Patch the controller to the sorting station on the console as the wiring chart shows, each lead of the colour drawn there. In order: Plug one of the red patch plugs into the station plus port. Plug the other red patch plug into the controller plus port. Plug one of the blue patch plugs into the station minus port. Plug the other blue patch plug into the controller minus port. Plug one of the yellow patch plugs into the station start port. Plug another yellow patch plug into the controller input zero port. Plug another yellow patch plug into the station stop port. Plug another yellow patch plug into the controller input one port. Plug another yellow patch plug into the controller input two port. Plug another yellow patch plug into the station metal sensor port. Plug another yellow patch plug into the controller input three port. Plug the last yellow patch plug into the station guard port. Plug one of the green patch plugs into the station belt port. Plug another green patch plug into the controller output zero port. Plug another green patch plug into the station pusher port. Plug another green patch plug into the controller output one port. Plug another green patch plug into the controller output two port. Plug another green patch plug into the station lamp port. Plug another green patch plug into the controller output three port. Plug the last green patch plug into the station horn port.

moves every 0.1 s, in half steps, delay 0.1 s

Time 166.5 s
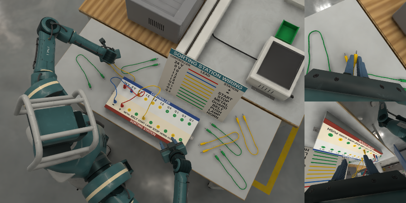C574 R519832297476577559407500462050e519775192 L443857424489588547598501521010e387769412

L502496501498528499500
L503496499498528499500
L503496499497528501500e467506496
L502494501497528501500
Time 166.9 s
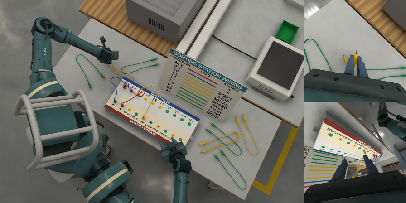C574 R519832297476577559407500462050e519776192 L443856424501588547600501496010e379769411

L502494501498530499500
L504494501498530499500
L502496501497528501500
L503496499497528501500
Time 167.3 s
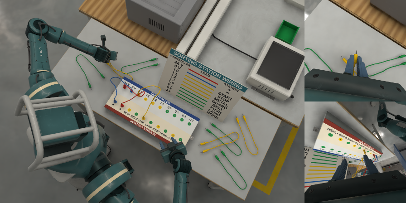C574 R519832297476577559407500462050e519776192 L444855424510589544597501477010e374769410

L503496499497528501500
L503496499497528501500
L501496498497530501500
L501496498497530501500
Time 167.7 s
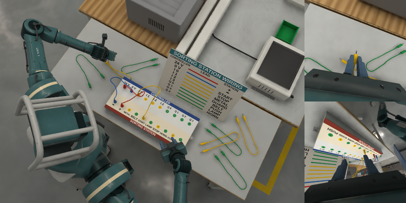C574 R519832297476577559407500462050e519776192 L444854424519590539589501454010e368768409

L501496498497528501500
L501496498497528501500
L501496498497528501500
L501496498497528501500
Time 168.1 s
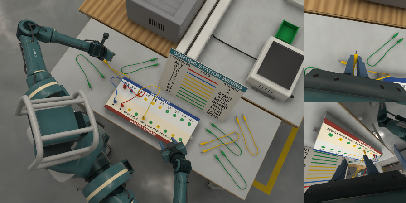C574 R519832297476577559407500462050e519776192 L444853424525591533579501438010e365768407

L500496500499528502500
L501494498499530502500
L501494498497530501500
L501496498497528501500
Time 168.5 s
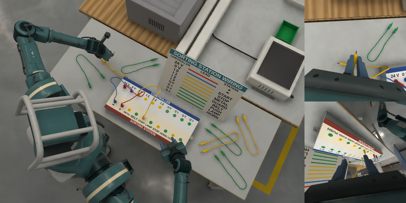C574 R519832297476577559407500462050e519776192 L444852424530592526563501422010e362767406

L501496498499528502500
L501496498499530502500
L500494500499530502500
L498494499499528502500
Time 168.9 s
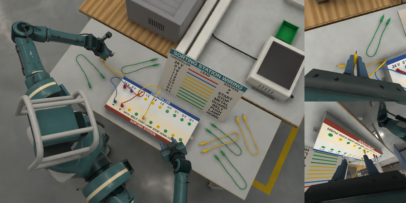C574 R519832297476577559407500462050e519776192 L444852423534592518545501411010e360767405

L499496497499528502500
L501498498499528502500
Re500498500 L501498498499518502500e509484504
Le509480504
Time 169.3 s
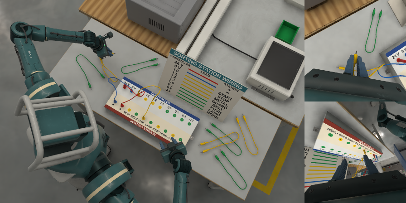C574 R519832297476577559407500462050e519776192 L444851423536593510525501403010e359767405

hold
hold
hold
Re500502500 L501500496500504500500e513478505
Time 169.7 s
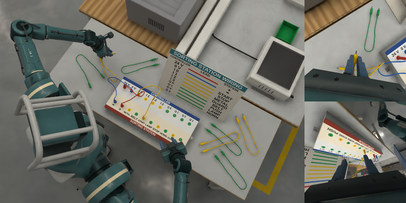C574 R519832297476577559407500462050e519776192 L445850423536593509522501402010e361764405

L501500498502504501500e518470505
L501496503502502501500e509482504
hold
hold
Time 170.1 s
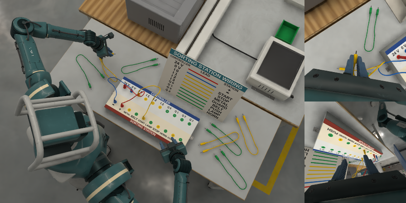C574 R519832297476577559407500462050e519776192 L445850423536593509520502402010e363761406

hold
hold
L497496503500498500500
L493492508499494502500
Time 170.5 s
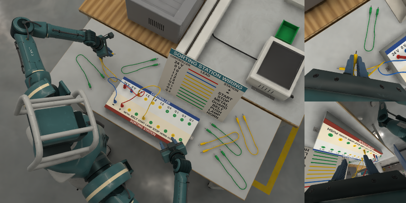C574 R519832297476577559407500462050e519776192 L444850423535593509520501402010e363760406

L486486514499490502500e479512492
L480480520499484504500e470520489
L473472526498480506500e467520485
L468466533497476507500e471514487
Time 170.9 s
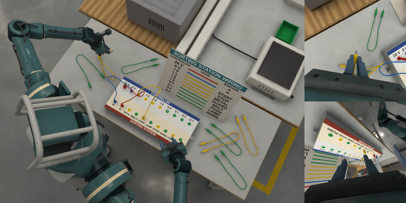C574 R519832297476577559407500462050e519776192 L441847426533594511529501404010e359763404

L466462539497472507500e473510486
L464462538497472507500
L466462534497472507500
L469462531496470505500
